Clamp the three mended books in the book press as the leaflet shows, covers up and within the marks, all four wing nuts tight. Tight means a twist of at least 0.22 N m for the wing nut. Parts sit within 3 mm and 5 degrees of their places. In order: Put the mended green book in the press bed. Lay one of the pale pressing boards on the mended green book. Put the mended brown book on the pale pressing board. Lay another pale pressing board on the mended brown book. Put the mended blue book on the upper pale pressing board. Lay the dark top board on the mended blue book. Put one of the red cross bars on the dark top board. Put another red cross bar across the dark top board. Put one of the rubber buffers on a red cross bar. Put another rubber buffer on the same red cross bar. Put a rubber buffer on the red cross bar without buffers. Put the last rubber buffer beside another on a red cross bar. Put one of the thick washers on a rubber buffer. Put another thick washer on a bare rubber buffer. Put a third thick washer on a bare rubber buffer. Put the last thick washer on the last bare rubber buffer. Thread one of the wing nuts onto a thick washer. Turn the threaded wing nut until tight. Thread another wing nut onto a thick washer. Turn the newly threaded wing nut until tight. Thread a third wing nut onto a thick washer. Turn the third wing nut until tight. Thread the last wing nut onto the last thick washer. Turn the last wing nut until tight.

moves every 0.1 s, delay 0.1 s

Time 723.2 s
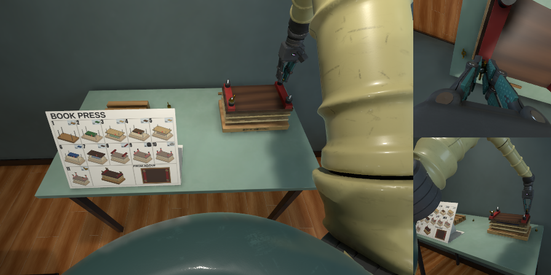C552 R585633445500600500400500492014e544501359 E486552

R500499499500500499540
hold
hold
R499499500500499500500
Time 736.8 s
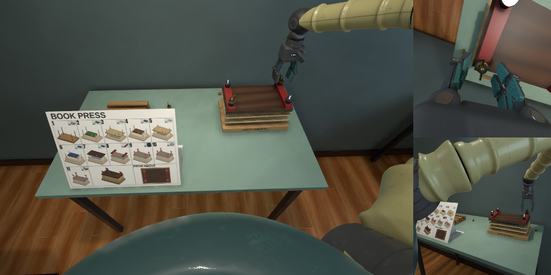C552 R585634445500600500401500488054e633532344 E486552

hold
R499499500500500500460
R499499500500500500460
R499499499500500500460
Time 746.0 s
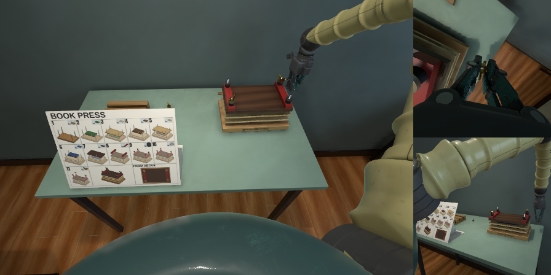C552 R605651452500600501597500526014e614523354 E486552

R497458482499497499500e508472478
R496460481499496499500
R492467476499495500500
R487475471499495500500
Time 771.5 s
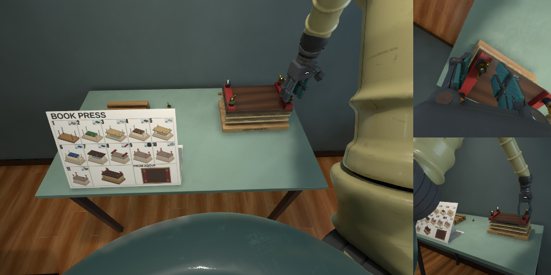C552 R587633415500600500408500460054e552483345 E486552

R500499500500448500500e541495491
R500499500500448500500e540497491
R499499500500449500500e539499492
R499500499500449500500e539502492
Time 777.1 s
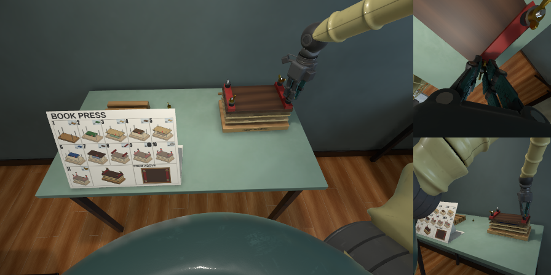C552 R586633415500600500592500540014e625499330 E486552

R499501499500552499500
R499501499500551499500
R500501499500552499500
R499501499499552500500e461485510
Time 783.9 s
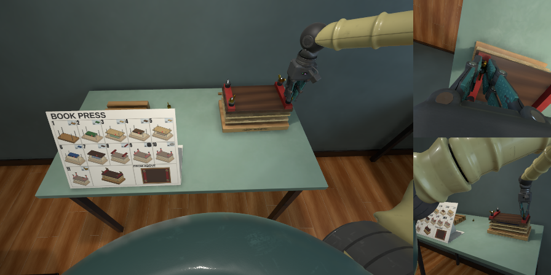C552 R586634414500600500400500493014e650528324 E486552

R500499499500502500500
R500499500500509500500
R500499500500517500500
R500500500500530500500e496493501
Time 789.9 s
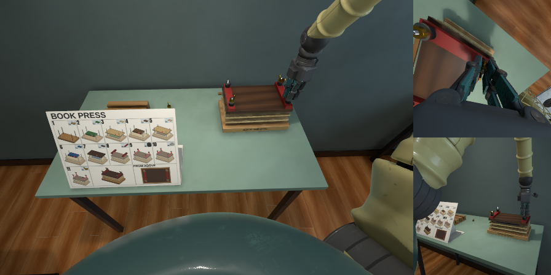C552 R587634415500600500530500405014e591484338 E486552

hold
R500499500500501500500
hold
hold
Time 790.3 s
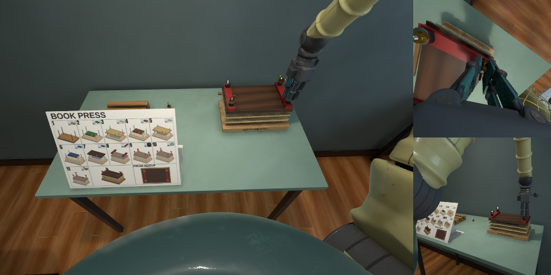C552 R586634415500600500527500404014e589484338 E486552

R499498500500516500500
R499498500500530500500
R499498500500523500500
hold
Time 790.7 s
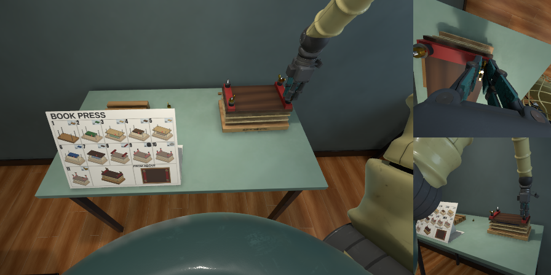C552 R586634414500600500501500400014e584483339 E486552

hold
R499498500500517499500
R499499500500531499500
R499499500500522500500
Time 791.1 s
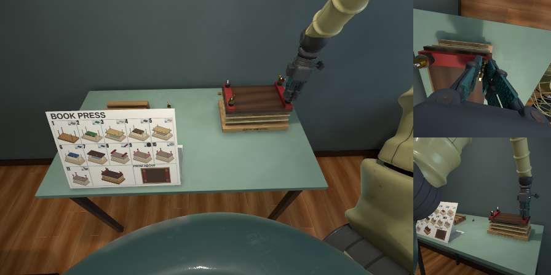C552 R586634415500600500481500402014e579482340 E486552

R499499500501508500500
hold
hold
R499499500500517500500e490499502
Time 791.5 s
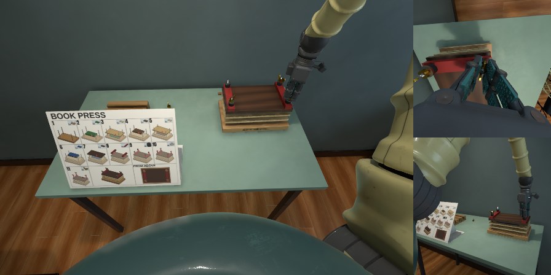C552 R586634415500600500468500405014e575482341 E486552

R499499501500531500500e479500504
R499499501500522499500e484500503
R499499501500508499500e493500501
Re497499501
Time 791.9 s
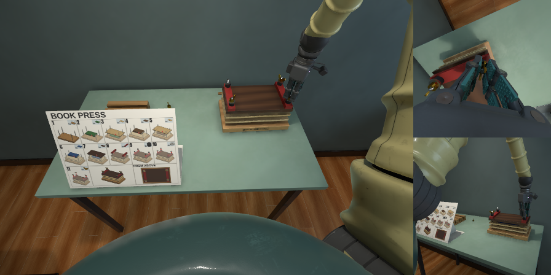C552 R587634415501600500442500419014e570482342 E486552

hold
hold
hold
R499499500500522500500
R499498500501540500500
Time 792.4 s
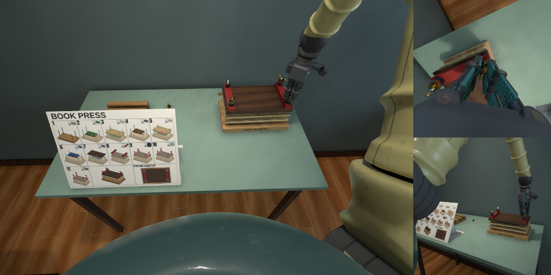C552 R586634415501600500441500419014e569482342 E486552

R499498500501529500500
hold
R500498500500502500500
hold
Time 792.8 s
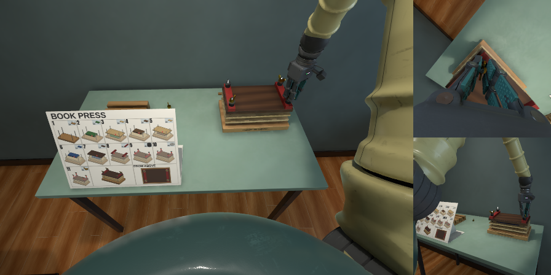C552 R587634415500600500415500448014e561482344 E486552

hold
R499498500500522500500
R500498500500541500500e469504505
R499498500500529499500e478503504
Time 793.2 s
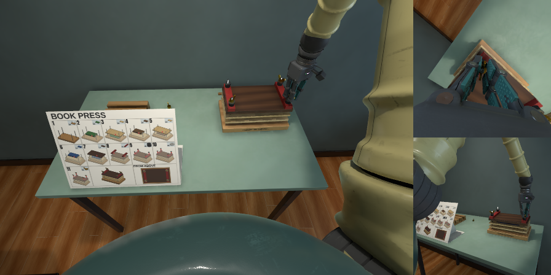C552 R586634415500600500408500460014e557483345 E486552

R499497500500510499500
R500498500
hold
hold
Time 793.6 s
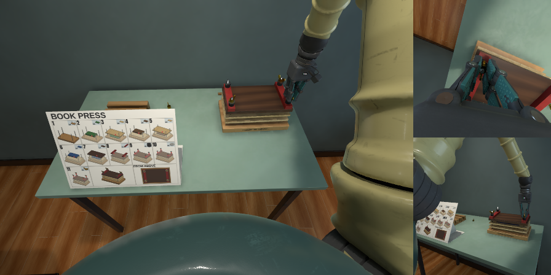C552 R586634415500600500401500485014e552484346 E486552

R500498500500523500500
R500498500500541500500
R499498500500530499500
R500498499500514499500
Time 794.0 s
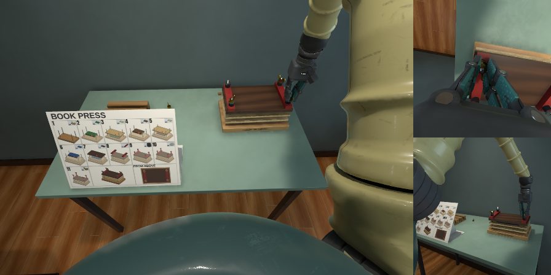C552 R586634415500600500401500513017e546485347 E486552

R500498499
hold
hold
R500499499500505500500
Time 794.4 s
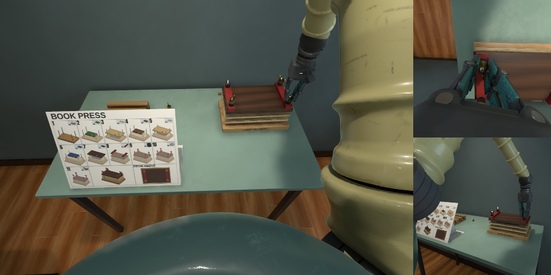C552 R586634415500600500402500521020e544486348 E486552

R500499499500505500524
hold
R499499499
hold
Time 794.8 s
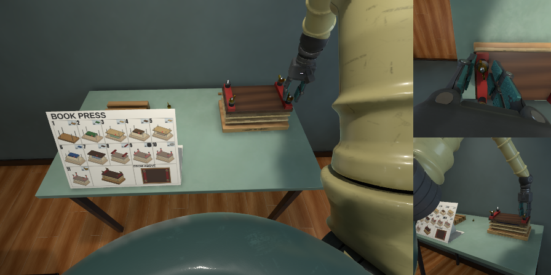C552 R587634415500600500403500523044e543486348 E486552

hold
hold
hold
R500489500e492496495
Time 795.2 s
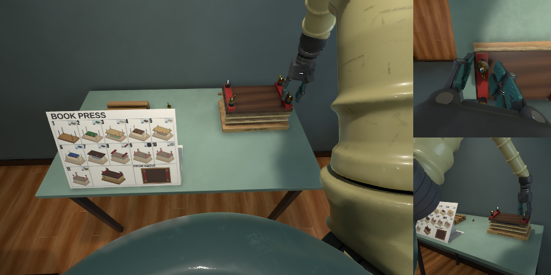C552 R586634415500600500403500525044e543486348 E486552

R497478500e481493491
R485472502500499500500e475491488
R474475504500497500500e468494489
R472485506500491500500e468500493
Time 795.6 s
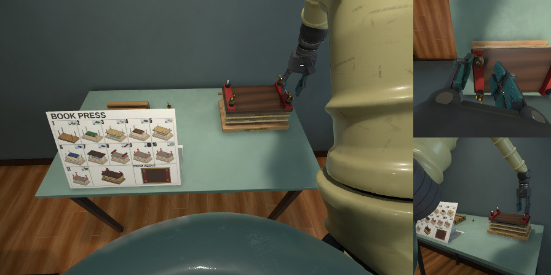C552 R582625415500600500403500524044e536483344 E486552

R475495506500486500492
R478500506500483500500
R481500504500483500500
R479500504500483500500
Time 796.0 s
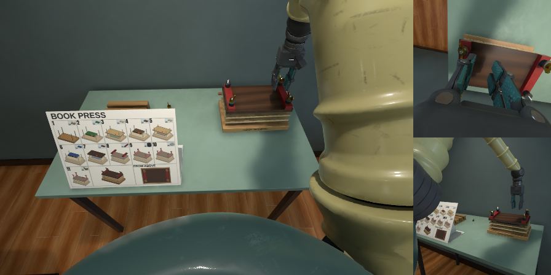C552 R572622418501600500400501502036e527483342 E486552

R477500505500482500500
R478500505500482500500
R479500506500483500500
R480499505500483500500
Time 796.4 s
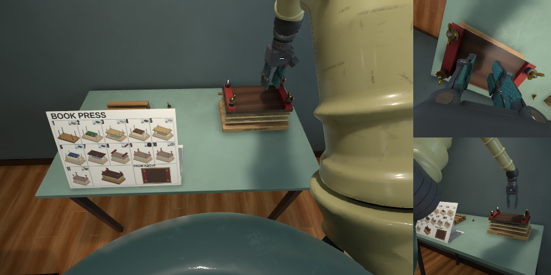C552 R562623420501600500403501476036e527482340 E486552

R479499505500482501500
R480500504500483500500
R481500504500483500500
R480500504500482500500
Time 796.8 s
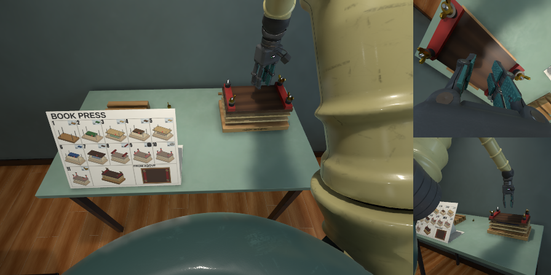C552 R553623422501600500413501451036e526481340 E486552

R481500505500482500500
R480500505500483501500
R480500504500483501500
R479499504500483500500
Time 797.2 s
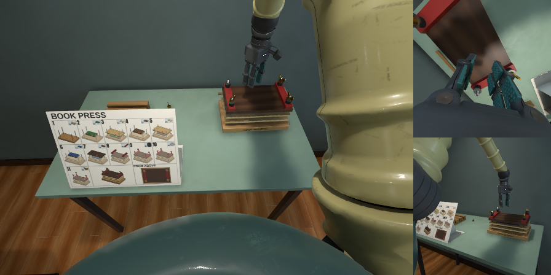C552 R545623425500600500430500429036e527481340 E486552

R478499505500483500500e502500501
R475499504500482500500e503500501
R475499504500482500500
R476499504500483500500
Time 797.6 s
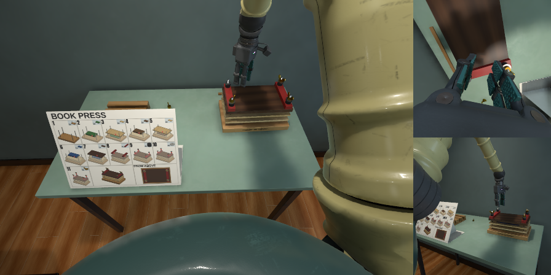C552 R535623426501600500451501413036e527481340 E486552

R475500505500483500500
R476501505500483500500
R477501506500483500500
R476501506500482501500
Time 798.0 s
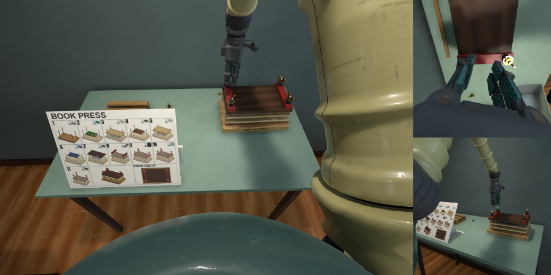C552 R524623429501600500476501403036e526482341 E486552

R476500507500482501500
R476499506500483500500
R475500504500483500500
R475499504500483500500
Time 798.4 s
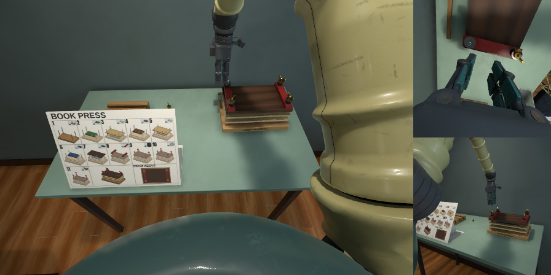C552 R513623431501600500503500400036e525484342 E486552

R477499505500483500500
R477499505500482500500
R476500505500482500500e504506506
R476500506500482500500e503507507
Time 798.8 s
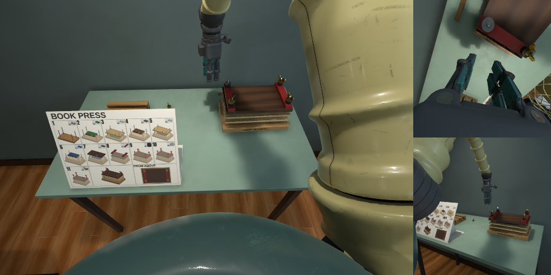C552 R503623434501600500530500405036e524486344 E486552

R477500506500483501500
R476501506500483501500
R474502506500483500500
R475502506500483500500
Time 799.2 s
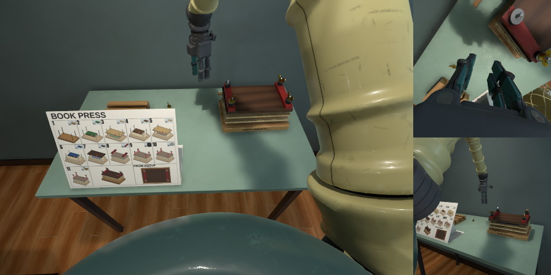C552 R492623436500600500555500416036e524490347 E486552

R474503505500483500500
R476503505500482500500
R476502506500482501500
R476502505500483501500
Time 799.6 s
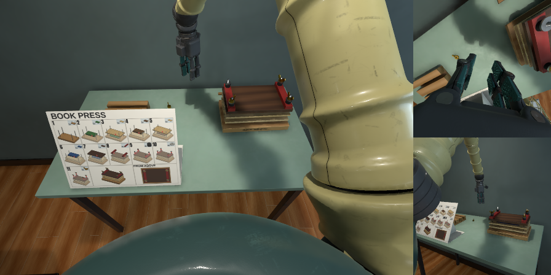C552 R481624439501600500575499434036e521495351 E486552

R476502504500483500500
R475501505500483500500
R475502505500483500500
R475502504501482500500
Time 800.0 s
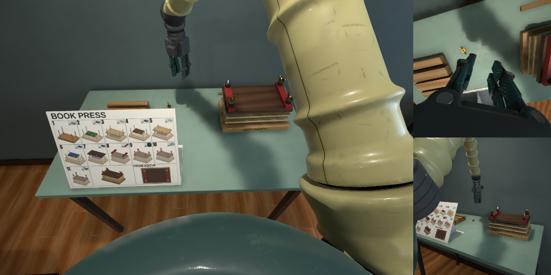C552 R470625441501600500590499456036e519500354 E486552

R477502504501482501500
R478503504500483501500
R480507505500483500500e498516510
R483516503500483500500
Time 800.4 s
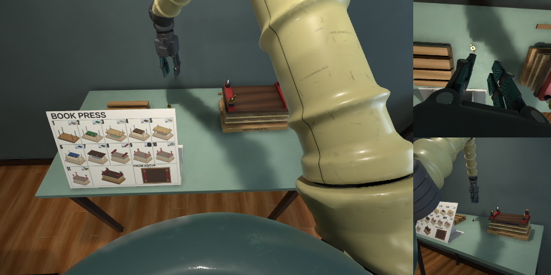C552 R460626443500600500598500482036e517505357 E486552

R487522502500483500500
R491529502500482500500
R493534501500482501500
R495536502500483501500
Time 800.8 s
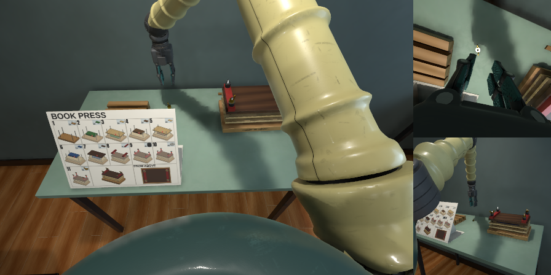C552 R455637444501600500600499510036e515515362 E486552

R494536503501483500500
R494536502501483500500
R494536503500484500500
R496535502500489500500
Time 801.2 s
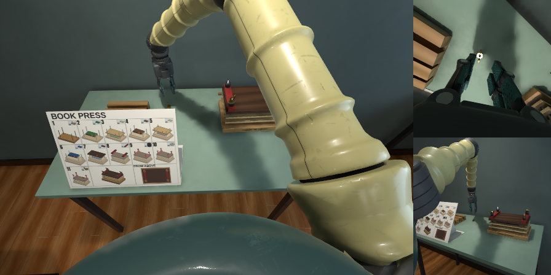C552 R452654446501600500594500535036e514527367 E486552

R498534499501494500500e499524508
R499527498e500519506
R499518500500499501500e498513503
R499508500e498506502
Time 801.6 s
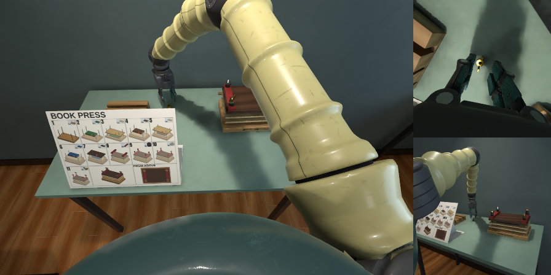C552 R451667446501600500590499543036e513537371 E486552

R499502500e500501501
hold
hold
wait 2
R499507499500501500500
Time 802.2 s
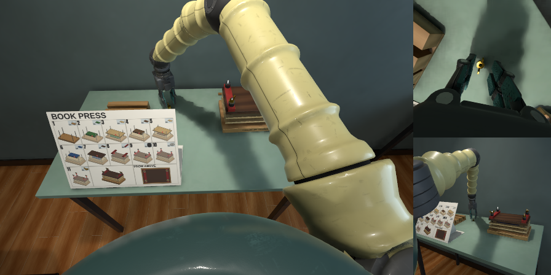C552 R451669446500600500590500543036e513540371 E486552

R499514498500502500500
R499515498
R500511500500501500496
R500507499
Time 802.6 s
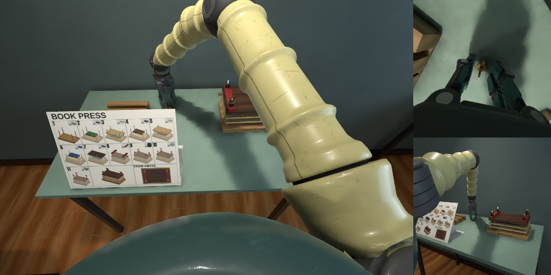C552 R451673445500600500591500542036e512543372 E486552

R500505499
hold
hold
R500499500501500500496
